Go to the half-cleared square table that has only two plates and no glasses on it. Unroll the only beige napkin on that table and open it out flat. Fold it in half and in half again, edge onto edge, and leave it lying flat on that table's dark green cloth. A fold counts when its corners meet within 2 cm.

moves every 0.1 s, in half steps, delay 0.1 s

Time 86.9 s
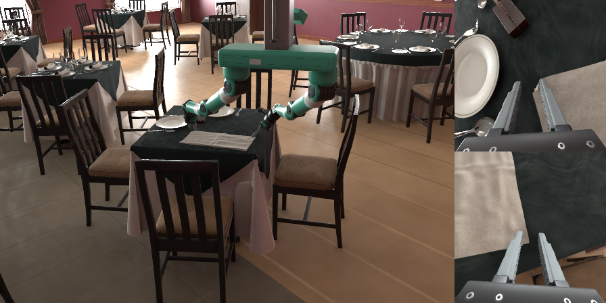C525 R536756839447575538558500581027e586689760 L441754871500579561582535455032e474689785

L501494510500526521500
L502498509500530524500
L504506504500530524500
L501510501500528521500
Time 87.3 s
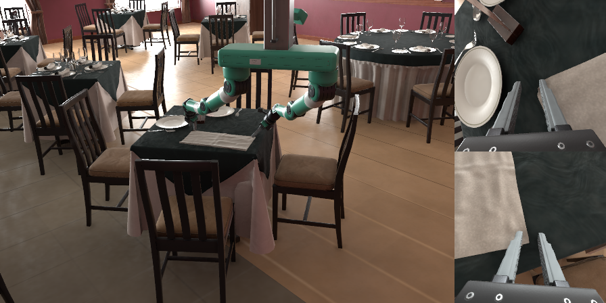C525 R536756839447575538558500581027e586689760 L441752873499579561570544444032e474687786

L500508500
L500504500500510506500
hold
hold
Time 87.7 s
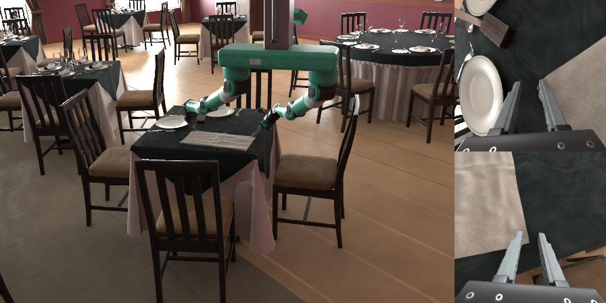C525 R536756839447575538558500581027e586689760 L441754873500579561559550436032e474686787

hold
hold
L495502497
R499502499500500500491 L492504494500500500489
R495502494 L495506491
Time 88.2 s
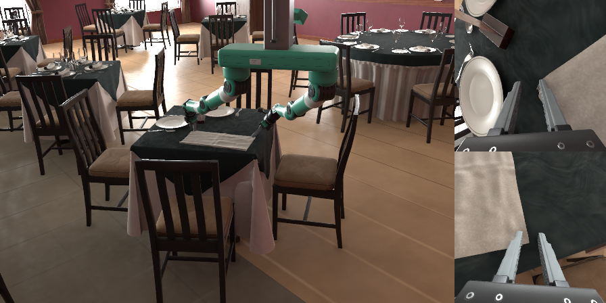C525 R536756839447575538558500581027e586689760 L441754873500579561558549436032e473685787

R491502490500500500482 L502510487500500500479
R491502487 L509510486
R494502487500500500495 L511508488501500501489
R494502490500500500495 L509506492
